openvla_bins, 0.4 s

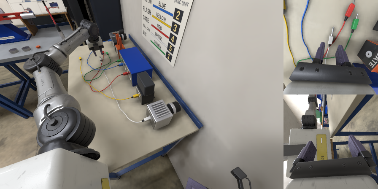R 140 268 286, -84 -28 46, 31 46 84, 94. L -317 -305 754, -8 46 89, 91 -33 25, 34. Base. Head 69 52. Camera 1271, 0 -62 -78

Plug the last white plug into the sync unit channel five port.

128 128 128 128 128 128 255 127 146 152 128 126 128 91 128 128 128 128 128
